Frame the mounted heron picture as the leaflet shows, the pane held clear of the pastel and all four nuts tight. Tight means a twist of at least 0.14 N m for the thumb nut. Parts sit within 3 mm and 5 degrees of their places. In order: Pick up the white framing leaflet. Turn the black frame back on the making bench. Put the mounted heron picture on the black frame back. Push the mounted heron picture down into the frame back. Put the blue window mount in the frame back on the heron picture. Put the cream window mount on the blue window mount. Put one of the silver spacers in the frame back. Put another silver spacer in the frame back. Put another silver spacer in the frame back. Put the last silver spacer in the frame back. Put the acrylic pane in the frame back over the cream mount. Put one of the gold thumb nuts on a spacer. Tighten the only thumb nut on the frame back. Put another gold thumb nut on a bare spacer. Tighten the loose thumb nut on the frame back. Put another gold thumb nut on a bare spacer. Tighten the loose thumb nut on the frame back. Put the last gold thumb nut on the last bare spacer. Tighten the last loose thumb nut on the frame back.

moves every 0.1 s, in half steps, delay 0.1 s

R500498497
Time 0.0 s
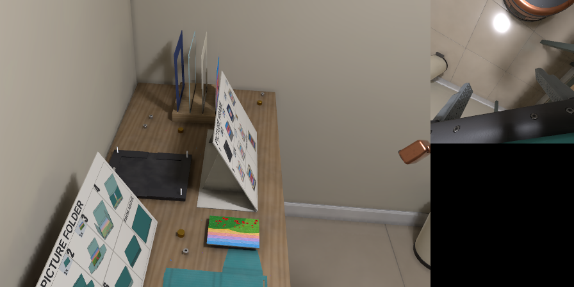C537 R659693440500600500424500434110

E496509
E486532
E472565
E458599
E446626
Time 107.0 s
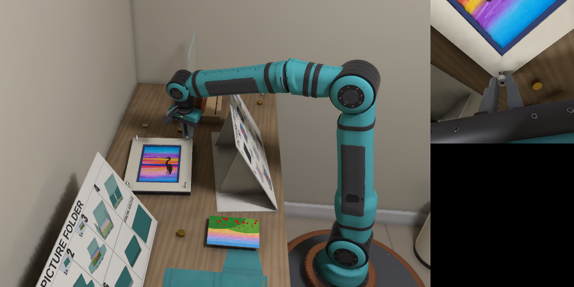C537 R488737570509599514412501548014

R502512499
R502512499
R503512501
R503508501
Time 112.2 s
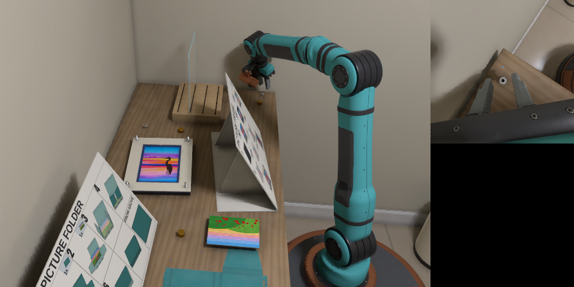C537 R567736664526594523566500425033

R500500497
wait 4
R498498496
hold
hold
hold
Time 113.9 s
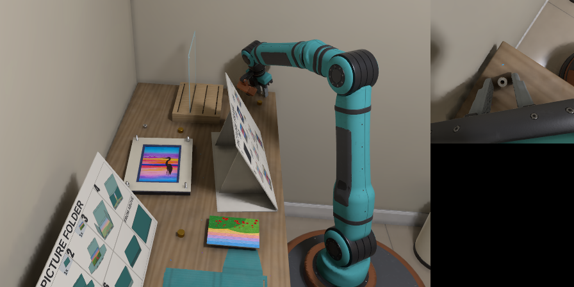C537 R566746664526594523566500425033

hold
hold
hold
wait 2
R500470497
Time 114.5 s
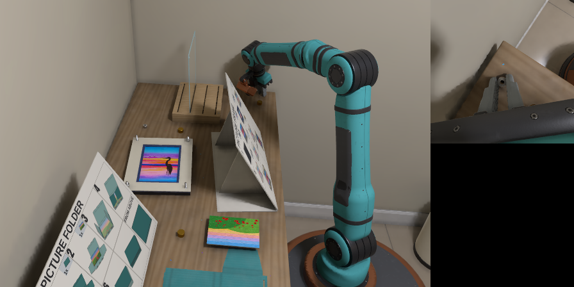C537 R566746664526594523566500425015

R495442493
R481410476497500503500
R463394454493502505500
R442386436491502508500
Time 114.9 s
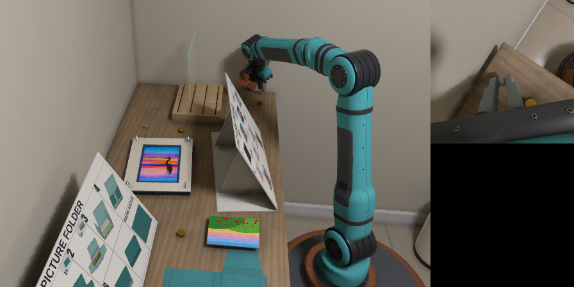C537 R565737662526594522566500425015

R428388421488502511500
R418396412487502512500
R411402407487504512500
R409410403485504511500
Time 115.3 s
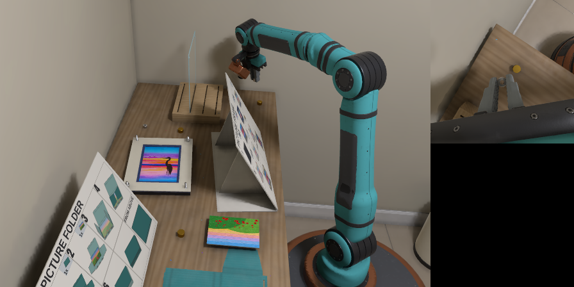C537 R553719650521596516565499424015

R407414399485504511500
R406416394487502512500
R403420392490502512500
R404426391491502511500
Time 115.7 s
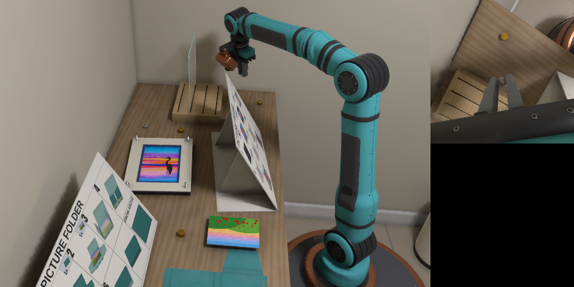C537 R538705634515598509564497423015

R405436386492502509500
R404446381494502508500
R406458375496504507500
R407472371501504506500
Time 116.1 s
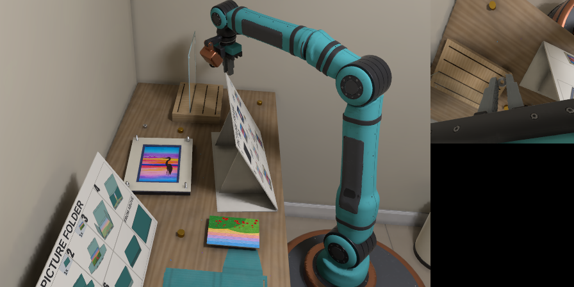C537 R522695616511599505564498423015

R410484367502504504500
R417496364503504503500
R426508362504504501500
R437518361506504499500
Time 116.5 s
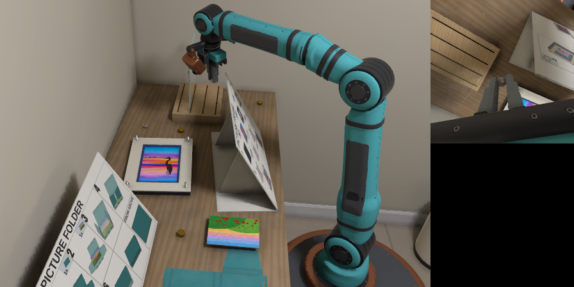C537 R508693594509599507562500421015

R445526359507504498500
R453532355506504495500
R458536354508506493500
R465540353506506492500
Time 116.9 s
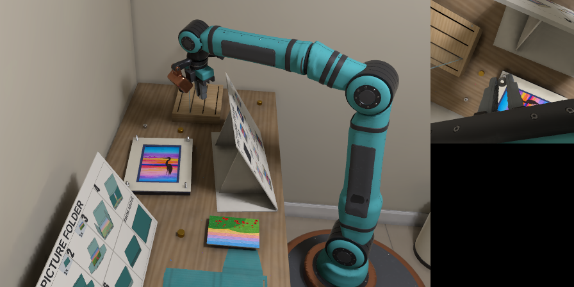C537 R499697571511599511560502420015

R468544352506506492500
R471544353507506490500
R473546355505506489500
R475546355505506489500
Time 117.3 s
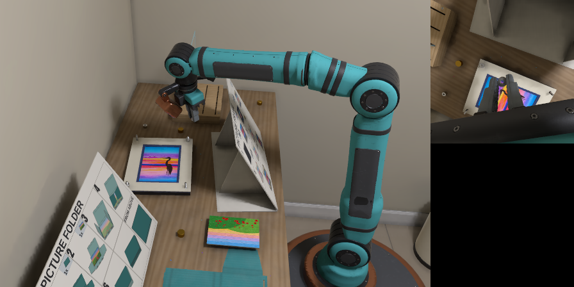C537 R493704548517597515557503418015

R480548354504506488500
R481552354505506486500
R484560356505506486500
R486572373503506488500
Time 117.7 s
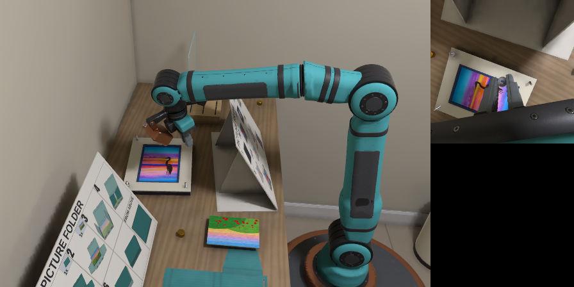C537 R489712524524595518555501417015

R489578392503506492500
R493576429502504494500
R498568458
R502546482
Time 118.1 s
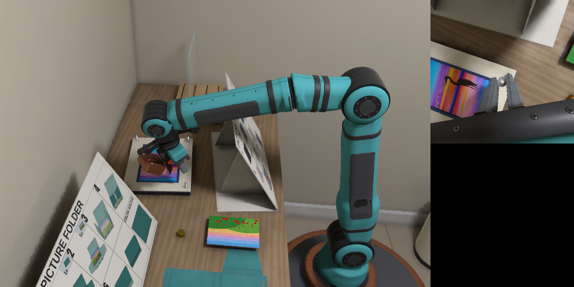C537 R487725508530594519553500415015

R503526492
hold
hold
hold
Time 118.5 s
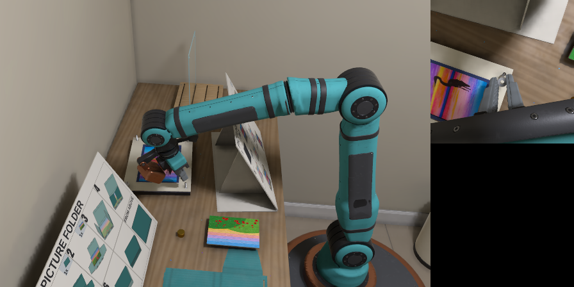C537 R487729507530593519553500415015

hold
hold
hold
R503498502
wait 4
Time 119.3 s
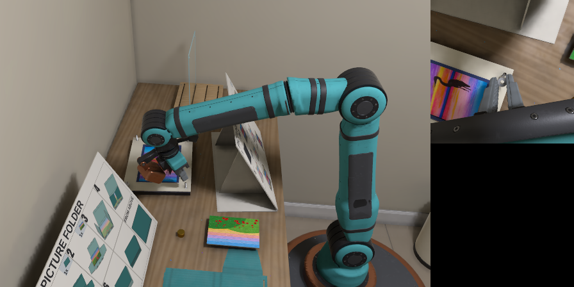C537 R487730507530593519553500415015

R509504501
R514510504
R517516503
R512516503
R507512500
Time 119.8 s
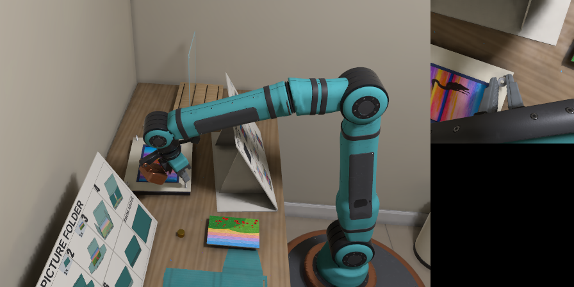C537 R488732507530593519553500415015

hold
hold
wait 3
R500500500
R501502498
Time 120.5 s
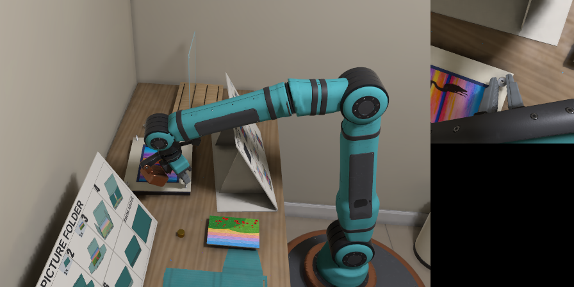C537 R489733507530593519553500415015

R501504498
R503506499
R503508499
R502510501
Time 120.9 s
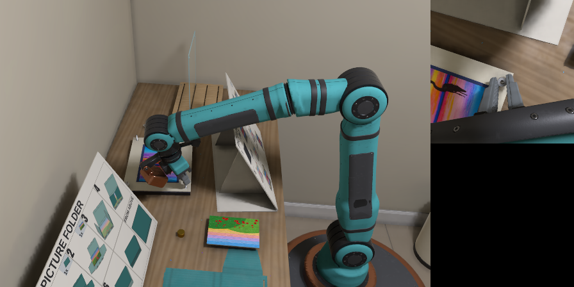C537 R489734507530593519553500415015

R503512499
R503512499
R503510499
R503510499
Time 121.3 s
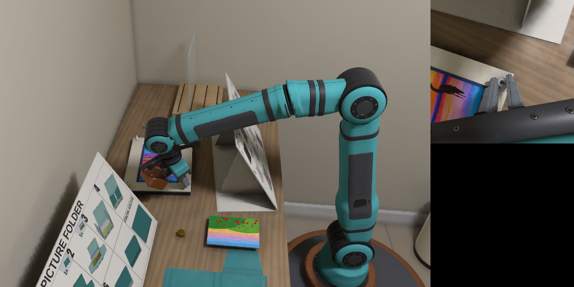C537 R489736507530593519553500415015

R502510501
R502510501
R502510501
R503508499
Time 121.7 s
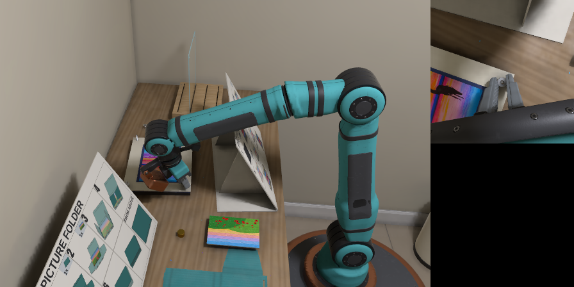C537 R489739507530593519553500415015

R503506499
hold
hold
hold
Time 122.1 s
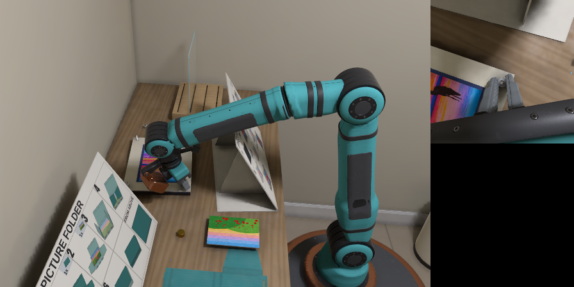C537 R489740507530593519553500415015

R503496499500500500515
R504496500500500500512
hold
hold
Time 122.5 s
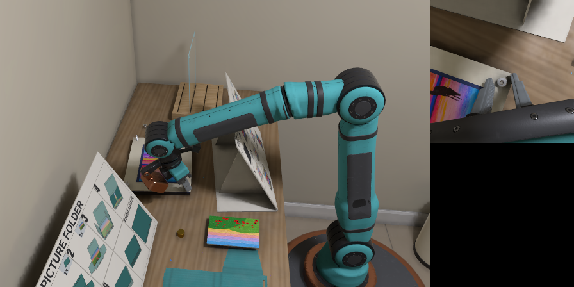C537 R489740507530593519553500415027

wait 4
R502472501
R500446504499500502504
R492420524498498503500
R482412545495494504500
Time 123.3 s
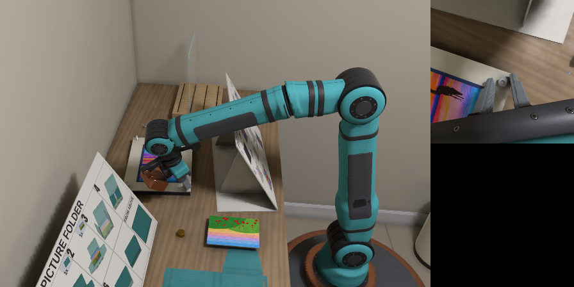C537 R489737508530593518553500415031

R465422579494486506500
R450438608490482508500
R439458625491478511500
R436474633489478512504
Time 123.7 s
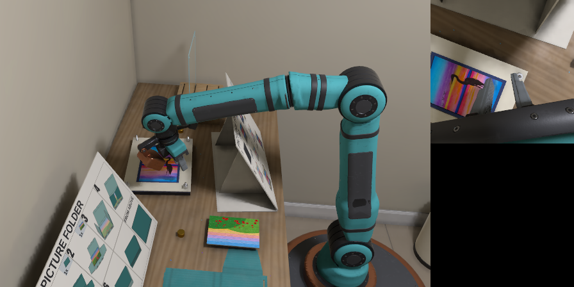C537 R484724518526595517558498418031

R435486634489476512500
R436492638490476512500
R438500639491476511500
R441502641492476512500
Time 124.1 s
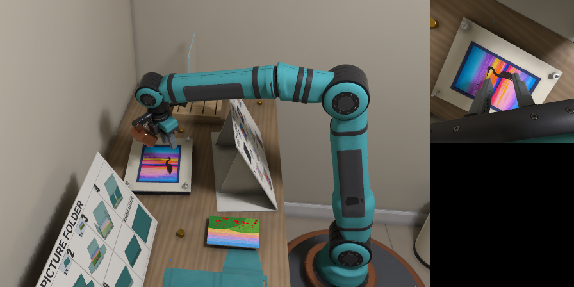C537 R473721540519597513568497426035

R439504639490476513500
R438504638490476512503
R438506638489476512500
R439510639492476512500
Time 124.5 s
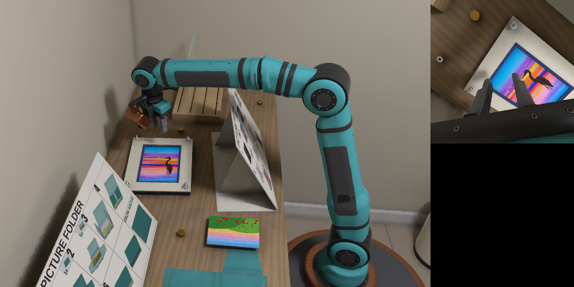C537 R462722562511599509577497436036

R437518637491476512496
R436530630491478511500
R441546609492482510500
R452560586495488508500
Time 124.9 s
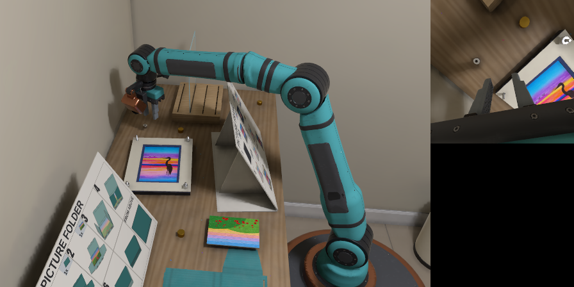C537 R452725584504600504585499447034

R470562552
R486556528499496503500
R497538511
hold
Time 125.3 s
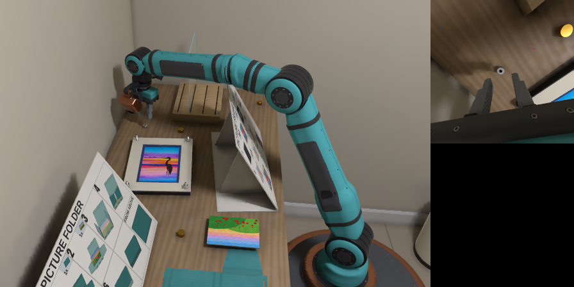C537 R445735596501600501588500452034

hold
R502500499
hold
hold
hold
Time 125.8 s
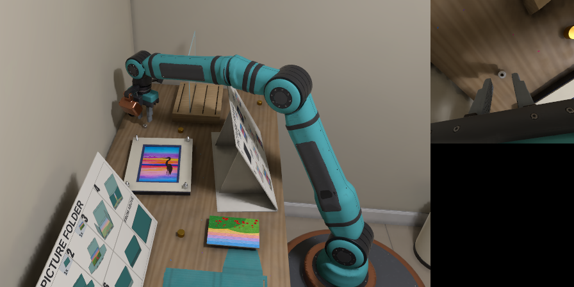C537 R445738596501600501588500453034

R502516499
R502536499
R500550500
R500548500
